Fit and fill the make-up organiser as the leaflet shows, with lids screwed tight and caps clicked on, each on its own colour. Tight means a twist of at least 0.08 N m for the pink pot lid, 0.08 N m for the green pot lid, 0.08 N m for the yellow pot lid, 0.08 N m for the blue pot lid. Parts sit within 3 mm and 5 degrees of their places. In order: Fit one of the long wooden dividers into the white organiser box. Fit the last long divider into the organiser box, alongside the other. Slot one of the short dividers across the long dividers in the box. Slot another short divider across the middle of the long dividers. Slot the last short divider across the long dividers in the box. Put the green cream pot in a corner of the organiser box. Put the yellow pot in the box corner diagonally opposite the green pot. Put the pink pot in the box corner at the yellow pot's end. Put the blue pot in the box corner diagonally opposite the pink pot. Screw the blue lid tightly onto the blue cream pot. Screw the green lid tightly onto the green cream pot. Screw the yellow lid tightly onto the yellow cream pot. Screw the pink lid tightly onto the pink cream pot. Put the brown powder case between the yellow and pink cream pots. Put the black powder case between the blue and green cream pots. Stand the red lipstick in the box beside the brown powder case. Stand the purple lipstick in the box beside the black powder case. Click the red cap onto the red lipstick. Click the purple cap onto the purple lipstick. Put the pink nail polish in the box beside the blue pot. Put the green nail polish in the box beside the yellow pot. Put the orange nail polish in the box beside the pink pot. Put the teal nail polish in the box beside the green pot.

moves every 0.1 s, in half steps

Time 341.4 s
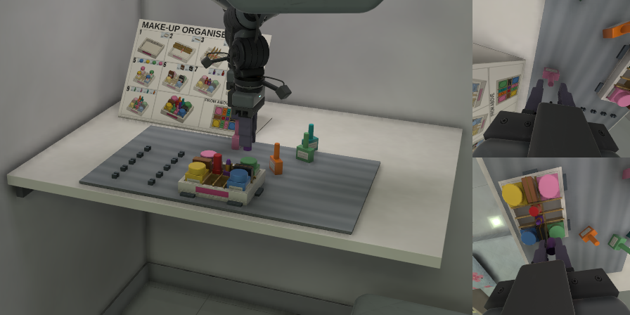C524 R510663640501600500533500594019e565566680 L507668701500600499476499403032e455558668

R447504487
R463510491
R480514495
R494514500
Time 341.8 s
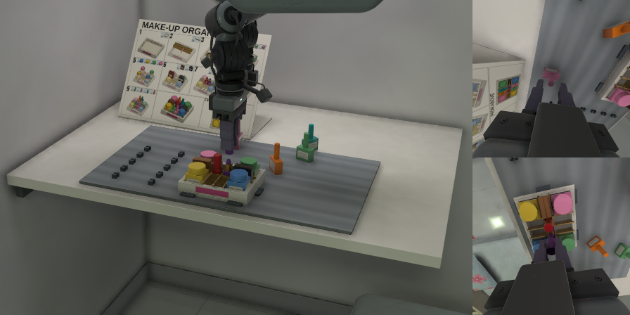C524 R501665638501600500533500594019e557567676 L507668701500600499476499403032e455558668

R500508500
hold
hold
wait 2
R500502500
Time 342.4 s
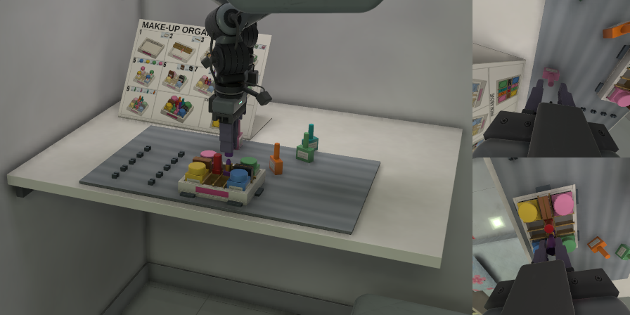C524 R501666638501600500533500594019e557568676 L507668701500600499476499403032e455558668

hold
R498504501
R498508501
R500510500
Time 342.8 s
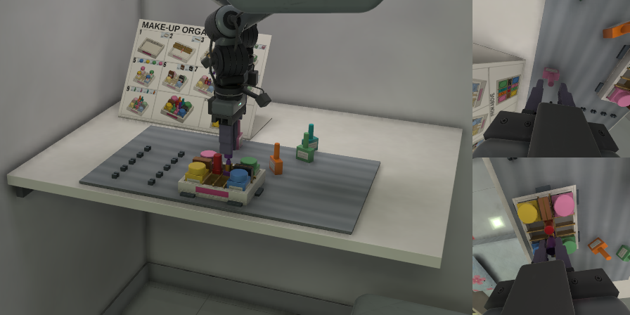C524 R501667638501600500533500594019e557568675 L507668701500600499476499403032e455558668

R500510500
R500510500
R500510500
R500510500
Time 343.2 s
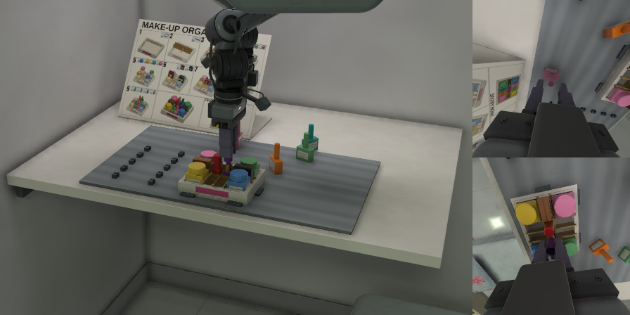C524 R501669638501600500533500594019e557569675 L507668701500600499476499403032e455558668

R501510502
R501512502
R500512500
R499510498
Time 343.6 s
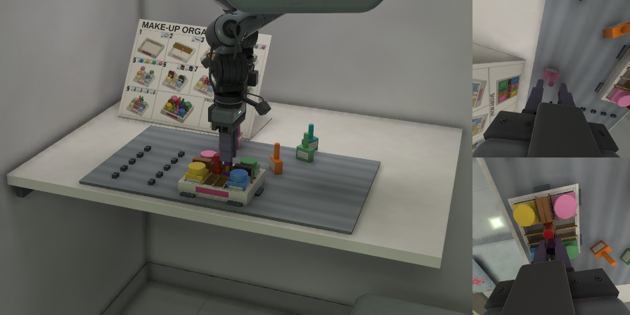C524 R501672638501600500533500594019e557571674 L507668701500600499476499403032e455558668

R500510500
R500512500
R500512500
R500512500
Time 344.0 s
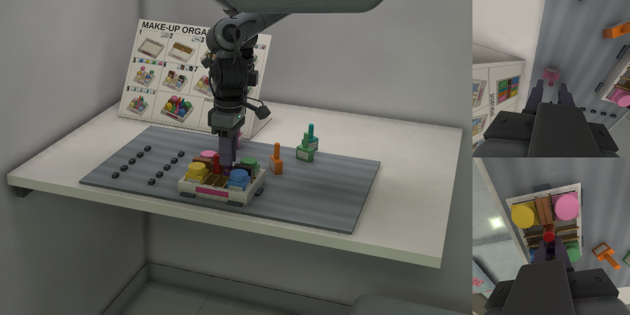C524 R501674638501600500533500594019e557572673 L507668701500600499476499403032e455558668

R500510500
R500508500
R498508501
R500500500
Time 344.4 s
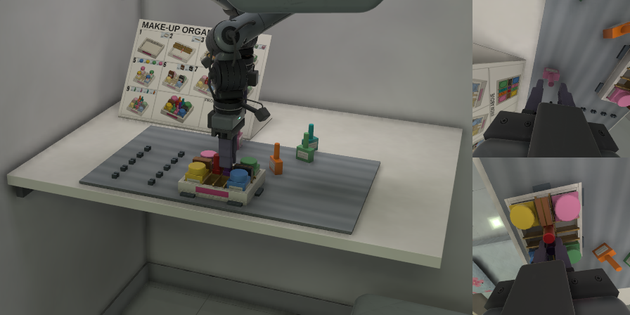C524 R501675638501600500533500594019e557573673 L507668701500600499476499403032e455558668

R500500500
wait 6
R501504502
hold
R500506500
hold
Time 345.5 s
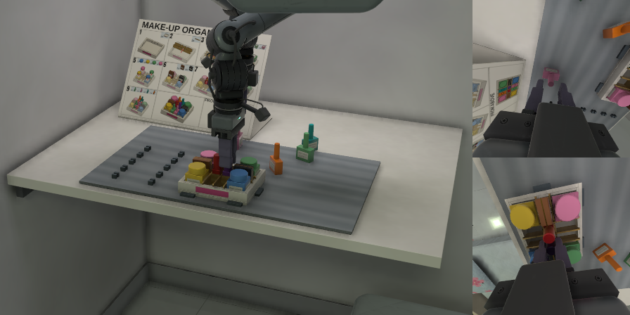C524 R501675638501600500533500594019e557573673 L507668701500600499476499403032e455558668

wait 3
R500504500
R500500500
R500496500
R500494500
hold
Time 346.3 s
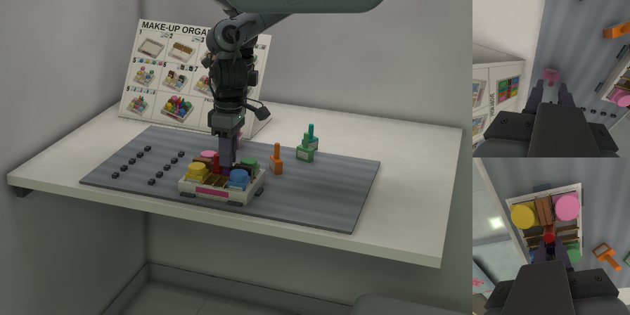C524 R501675638501600500533500594019e557573673 L507668701500600499476499403032e455558668

R500498500
R500498500
hold
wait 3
R500502500
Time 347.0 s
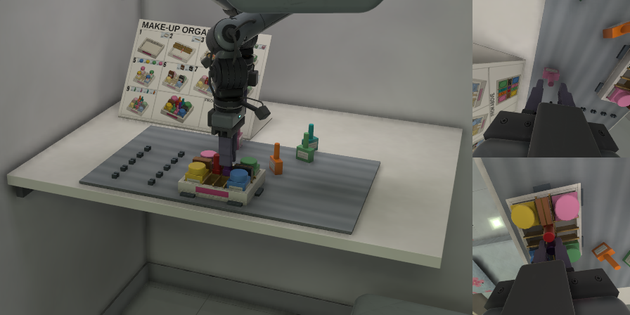C524 R501674638501600500533500594019e557572673 L507668701500600499476499403032e455558668

hold
R502504499
R502504499
R500506500
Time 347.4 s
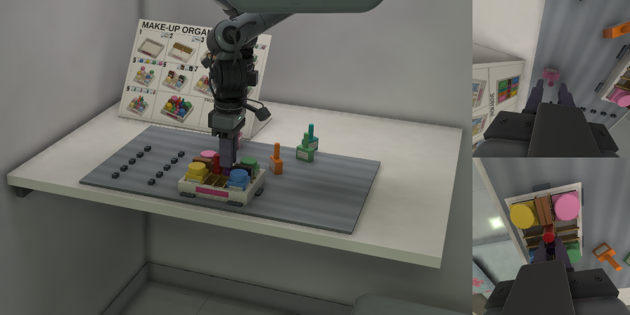C524 R501675638501600500533500594019e557573673 L507668701500600499476499403032e455558668

R500506500
R500500500
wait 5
R500500500500500500515
R500500500500500500513
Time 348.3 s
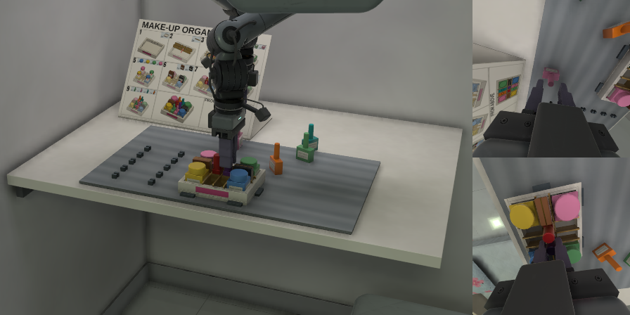C524 R501675638501600500533500594019e557573673 L507668701500600499476499403032e455558668

hold
hold
hold
hold
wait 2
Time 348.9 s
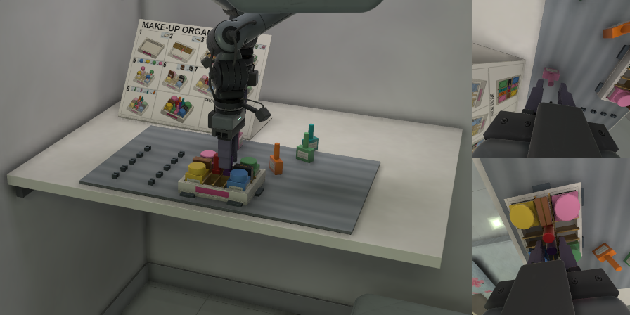C524 R501675638501600500533500594032e557573673 L507668701500600499476499403032e455558668

R500490500
R500478500
R501460502500498500500
R506450507500496500500
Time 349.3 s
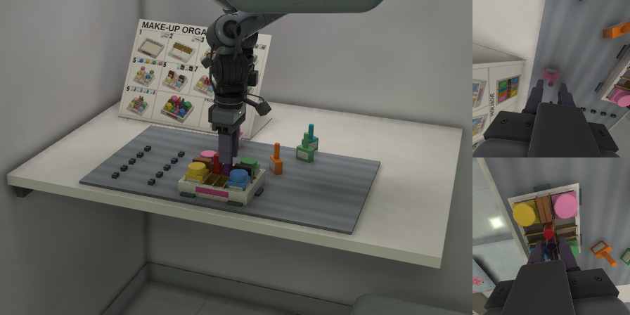C524 R501670638501600500533500595032e558571674 L507668701500600499476499403032e455558668

R527458524500486500500
R551474542500474500500
R556486547500468500500
R551494544498466501500e547466529
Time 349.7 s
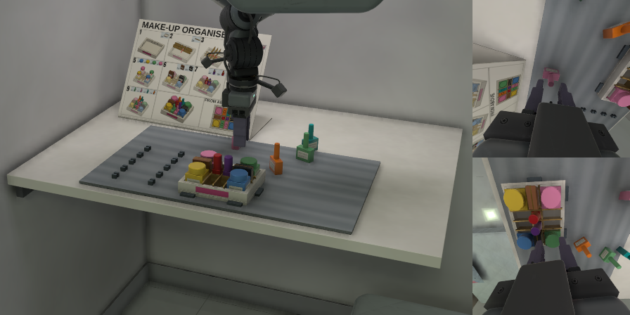C524 R510664646500600501516499599032e567564681 L508668701500600499476499403032e455558668

R546500540498466501500
R546502542500466500500
R548502541500466500500
R546500542500466500500
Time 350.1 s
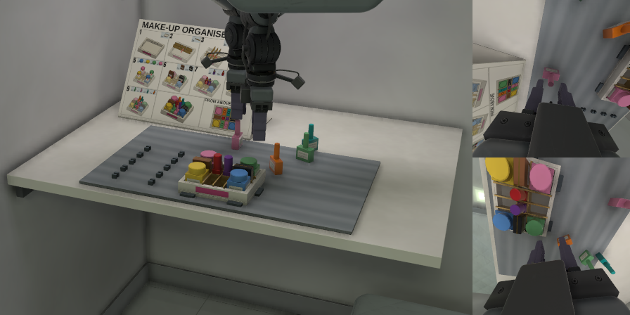C524 R520664654500600500490500600032e577558686 L507668701500600499476499403032e455558668

R544500542500466500500
R546500540499466498500 L498502501
R546500540500466500500 L498506501500502500500
R544500542500466500500e538470511 L498508499
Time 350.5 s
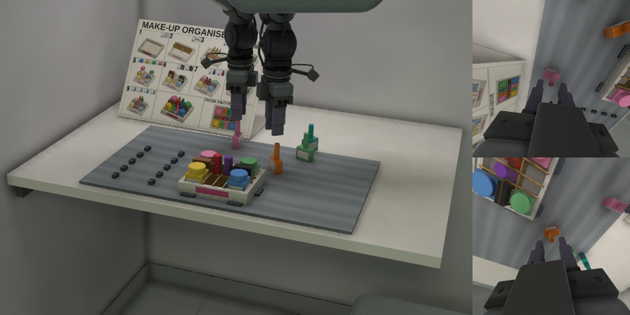C524 R529664662500600500468500595032e587553689 L507668701500600499476499403032e455558668

R546502540500466500500 L500510500500502500500
R546500540500466500500 L498512501
R548500541500466500500e551488499 L500514500500502500500
R546500542500468500500e557498495 L500514500
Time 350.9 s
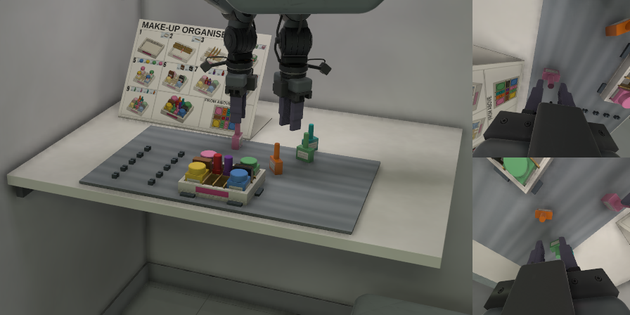C524 R540664672500600500442500581032e596548690 L507671701500600499475499403032e456560668

R545502538500468500500e558506493 L500514500
R543504536500468500500 L498514499
R535510530500474500500 L498512501
R525516524502482499500 L499510502
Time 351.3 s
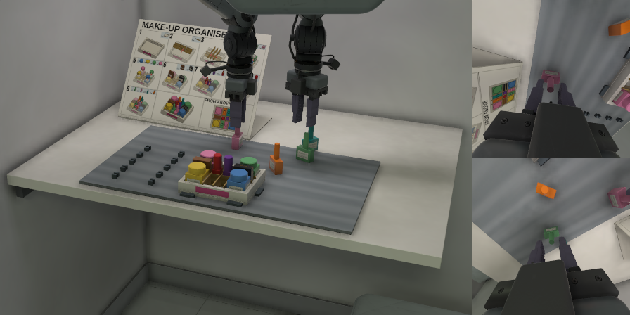C524 R549665680500600500425500566032e606547689 L507674701500600499474499403032e457562667

R513518511500490500500e514516492 L500508500
R502518501 L499506498
L499506498
R500504500
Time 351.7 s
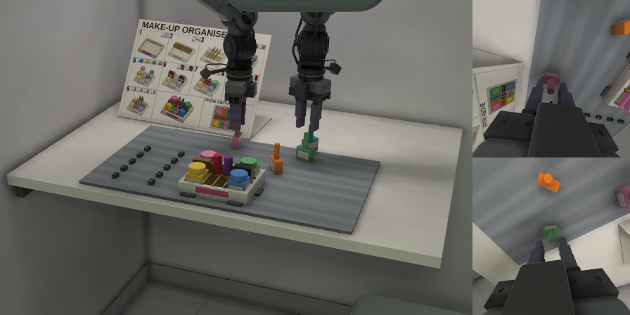C524 R551668681500600500422500562032e607550688 L507676701500600499474499403032e458562667

hold
L502500501
hold
hold
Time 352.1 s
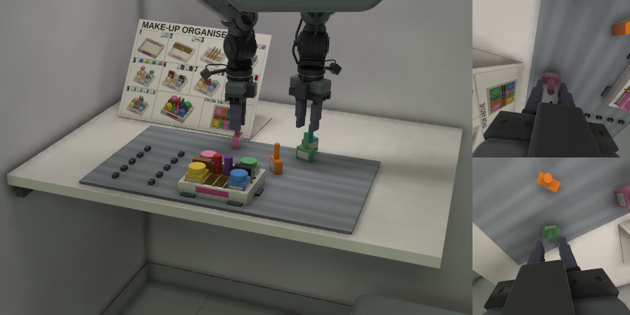C524 R551668682500600500422500562032e607550688 L507676701500600499474499403032e458562667

L500500500500500500468
hold
hold
hold
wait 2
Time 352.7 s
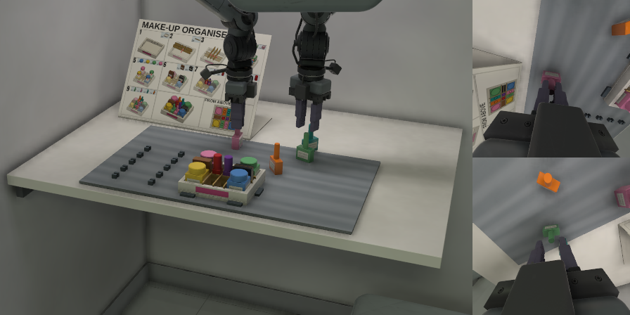C524 R551668682500600500422500563032e607550688 L507676701500600499474499403013e458562667

hold
hold
L500490500
L500480500
L498464501
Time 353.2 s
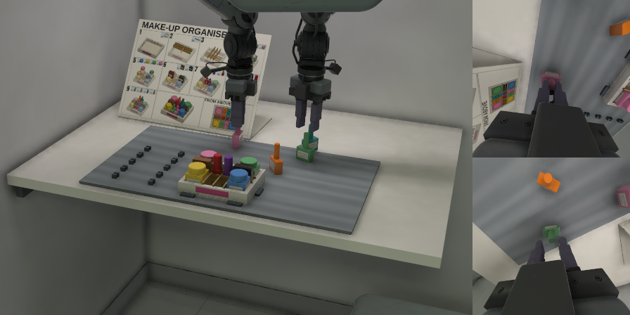C524 R551668682500600500422500563032e607550688 L507674701500600499474499403012e457561667

L498446499
L498428499
L500420494
L498430468
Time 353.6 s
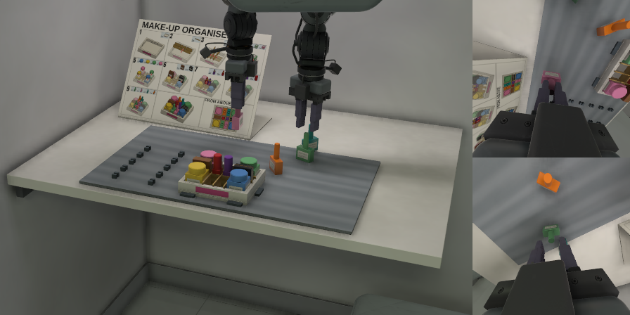C524 R551668682500600500422500563032e607550688 L507659700500600500474500403012e451553669

L492450440498502501500e456470497
L490472422
L488486414498502501500
L489494410500504500500
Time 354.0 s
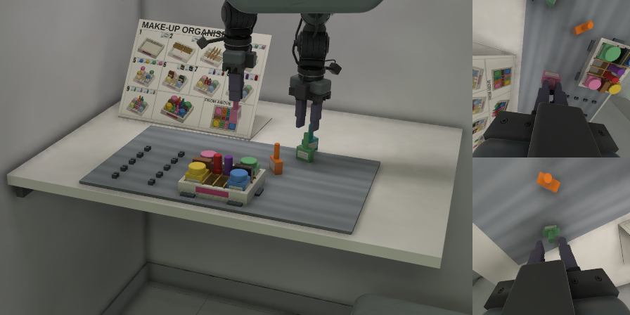C524 R551668682500600500422500563032e608550688 L505651685500600499473499404012e442549667

L489498410500504500500
L489500412e477504490
L489502412498504501500
R500502500 L489502412
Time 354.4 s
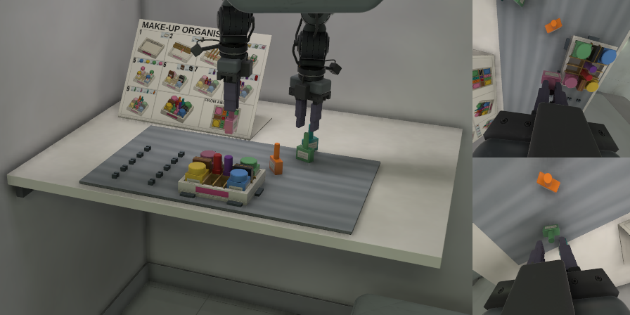C524 R551668682500600500422500563032e608550688 L502651665500600500470500404012e436551665

R499504498 L489500410500504500500
R499506498500502500500 L488500408
R500508500 L490500409498502501500
R501510502500502500500 L491500411498504501500e505518497
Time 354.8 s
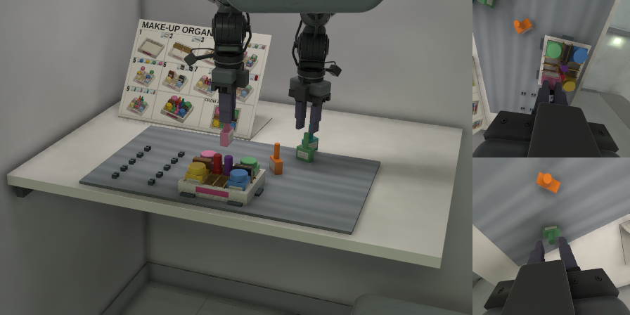C524 R551669681500600500423500563032e607551687 L500651645500600499469499405012e434555662

R500510500500502500500 L491504418
R498512499 L490518432500502500500
R498514499 L495534450
R500514500 L497542474
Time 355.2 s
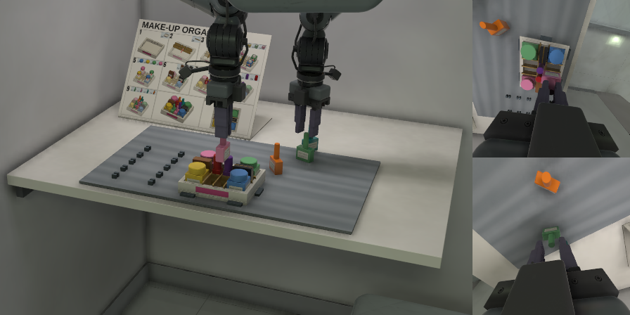C524 R551672681500600500423500564032e606553687 L498654631500600500467499406012e435562661

R501512502 L498542494
R499512502 L499532502
R498510501 L498520501
R500510500 L498510501
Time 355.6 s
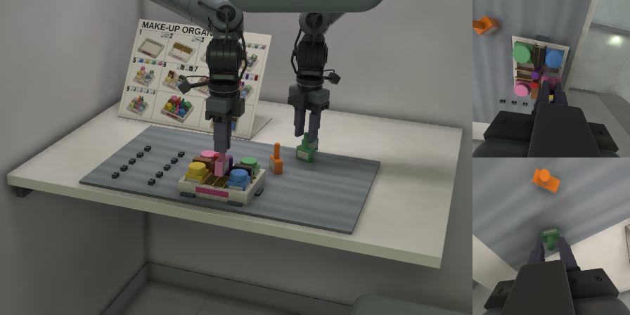C524 R551675682500600500423500564032e606555687 L498662629500600499467499406012e434566658

R502508499
hold
R500502500
hold
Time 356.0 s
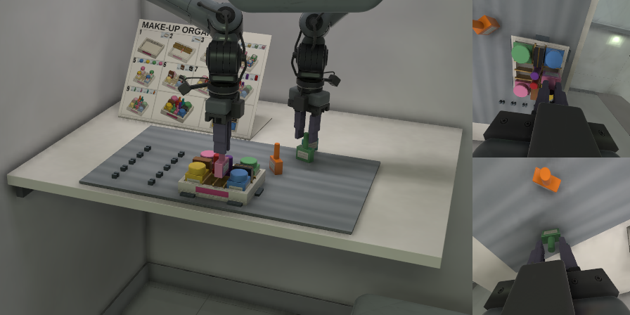C524 R551676681500600500423500564032e606556686 L498663629500600499467499406012e434566658

hold
hold
L502500499
hold
L502502499
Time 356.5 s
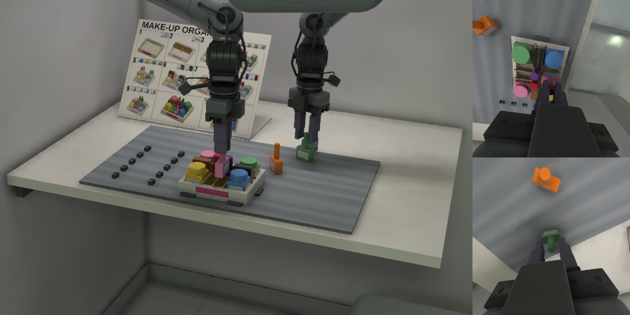C524 R551676681500600500423500564032e606556686 L498663629500600499467499406012e434567658

L502504499
L502508499500498500500e505502503
L502510499
L502510499
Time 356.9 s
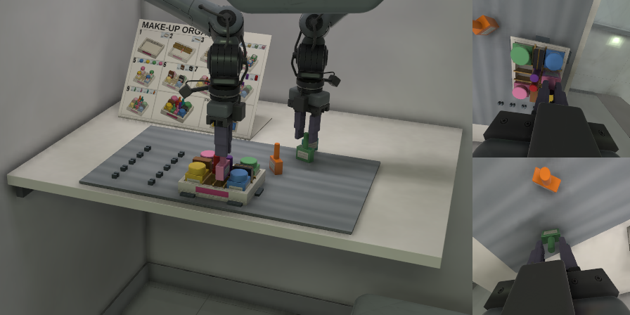C524 R551676681500600500423500564032e606556687 L498665629500600499468499405012e435567658

L501510498
L500510500
L500510500
L500512500
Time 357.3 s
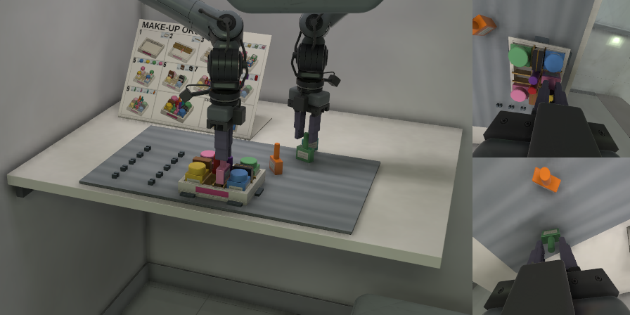C524 R551676681500600500423500564032e606556687 L498667629500600499468499405012e435569657

L500512500
L500510500
L500510500
L500512500
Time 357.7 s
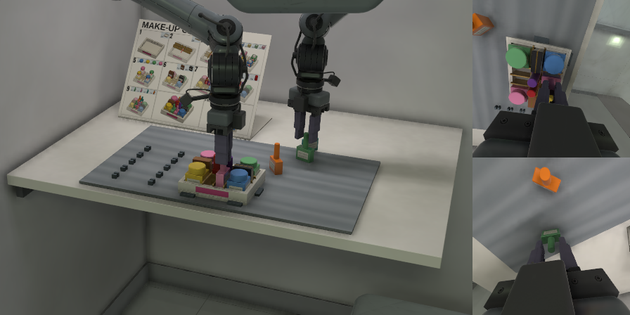C524 R551676681500600500423500564032e606556687 L498669629500600499467499405012e435570657

L500512500
L500510500
L500510500
L500512500
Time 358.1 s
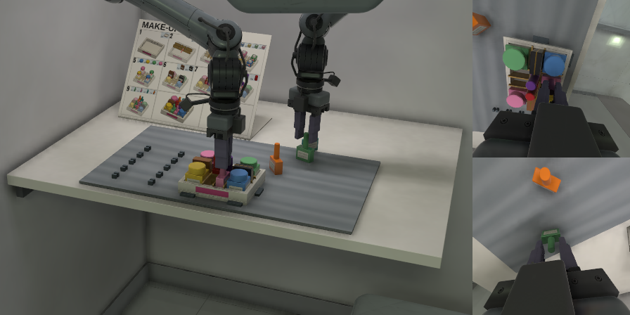C524 R551676681500600500423500564032e606556687 L498672629500600499468499405012e435571656

L499510498
L499508498
L500508500
L501506502
L500500500
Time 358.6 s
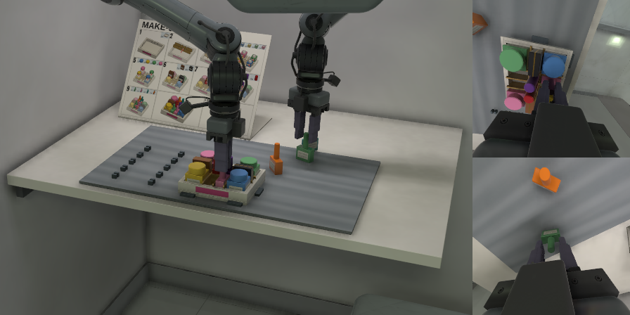C524 R551676681500600500423500564032e606556686 L498674629500600499467499405012e435572655

hold
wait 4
R500500500500500500468 L501500502500500500514
L501500502500500500511
hold
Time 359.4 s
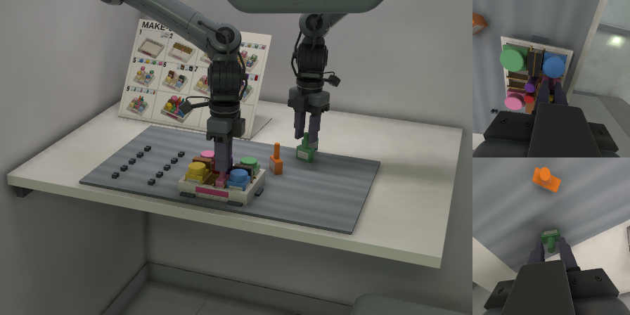C524 R551676681500600500423500564030e606556687 L498674629500600499468499405012e435572655

L500500500
hold
hold
hold
hold
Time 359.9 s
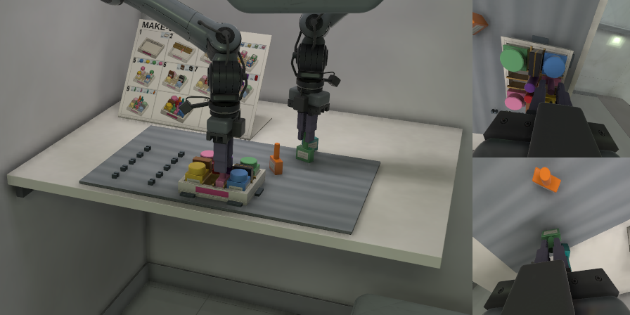C524 R551676681500600500423500564013e606556687 L498674629500600499468499405023e435572655

L500490500
L500478500
L498460501
R500498500 L493446504
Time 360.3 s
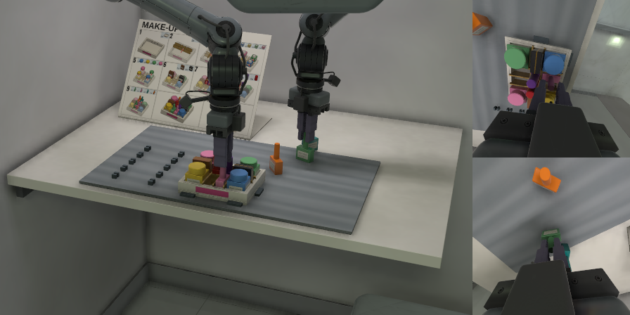C524 R551676681500600500423500564013e606556687 L498669629500600499468499405023e434570656

R500490500 L473450524
R500480500 L452462544
R499464502 L439472558
R499446502 L438478562e432444479
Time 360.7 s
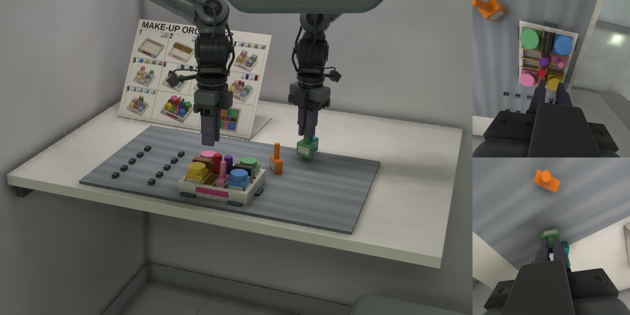C524 R551673681500600500423500564013e607553687 L491660635500600499468499405023e424560655

R498428501 L443484565
R493420496500504500500 L444488569
R475434478500514500500 L444490569
R456454460499524498500e466484511 L441492567
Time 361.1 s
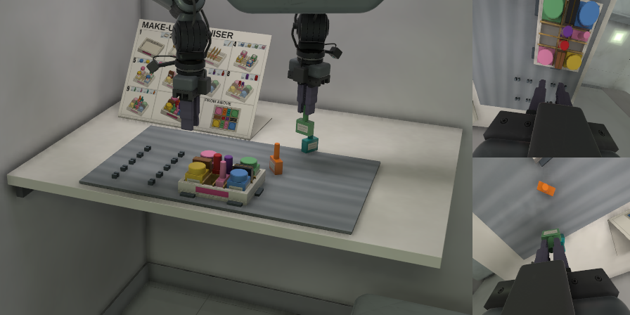C524 R548656680500600500426500568013e609545688 L477657652500600499468499405023e412550649

R444472451499530498500 L441492565
R442486451500532500500 L441490567e475470482
R444494451498534501500 L444490569
R444498451498534501500 L444490569
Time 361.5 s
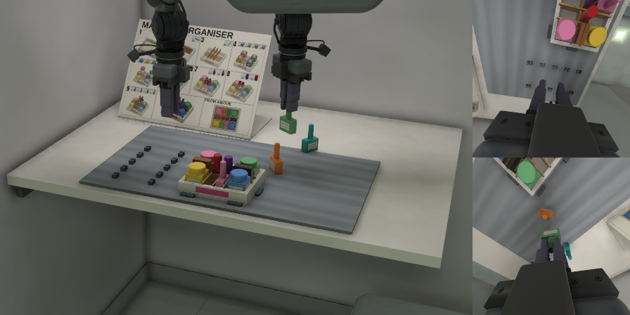C524 R536652669500600500445500583013e598547690 L464655667500600499468499405023e406544645

R444500453500534500500 L445492566
R444500453500532500500 L449492563
R446500452500532500500 L456494553e498484501
R444498451500534500500e431516489 L466494542
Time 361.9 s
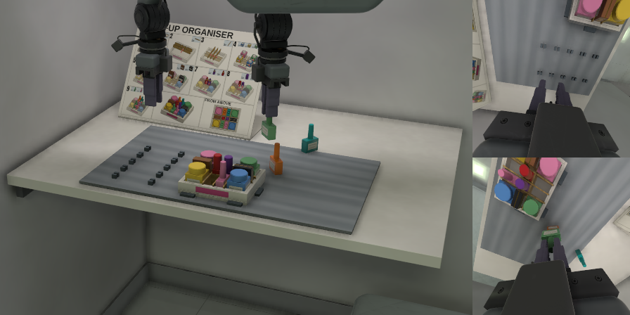C524 R525652660500600500464500593013e584553689 L454653679500600499468499405023e405541644

R444500451500534500500e421500490 L477496529
R444500453500532500500e422498488 L486496516
R446500452500532500500 L492498508
R444498453498534501500e430504477
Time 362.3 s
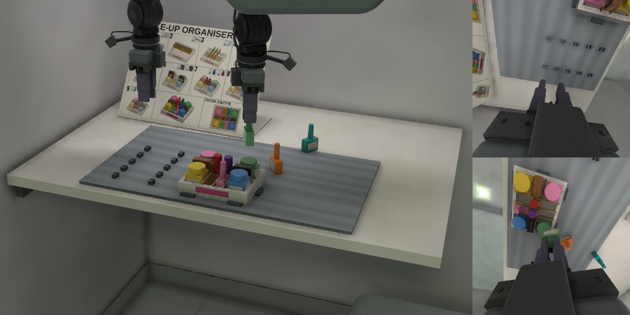C524 R513652649500600500489500599013e568555685 L449652685500600499468499405023e404540644

R444498453500534500500e425494476
R446498452500532500500
R446498452500532500500
R446502454500532500500
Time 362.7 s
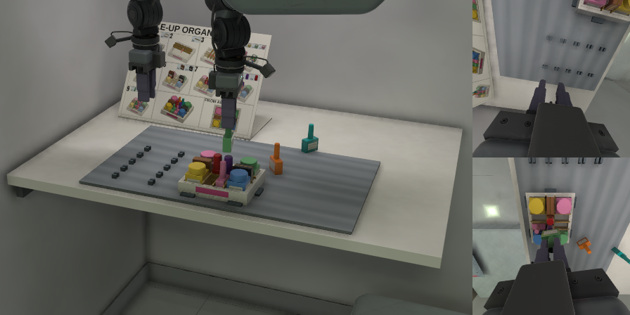C524 R501652639500600499514501599013e553556679 L449652685500600499468499405023e404540644

R455518462500528500500
R468532471500520500500
R486540485500510500500
R495542495
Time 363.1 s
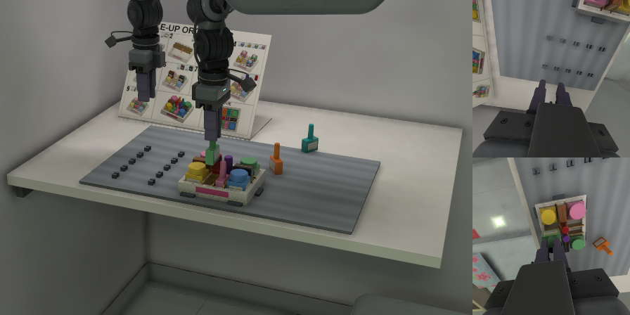C524 R492658631501600499532500595013e546562673 L449652685500600499468499405023e405540644

R500534500
R502522499
hold
R500502500
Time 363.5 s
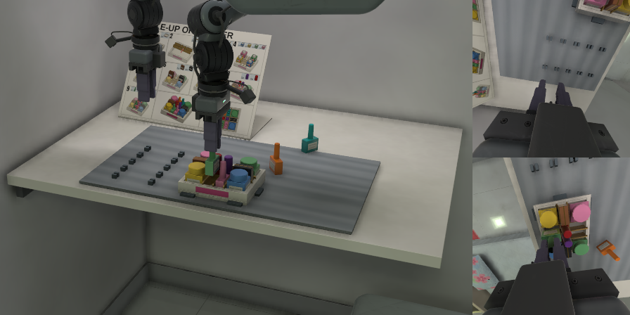C524 R492663631500600499532500595013e546565671 L449652685500600499468499405023e404540644

hold
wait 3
R500502500
R500504500
R498506501
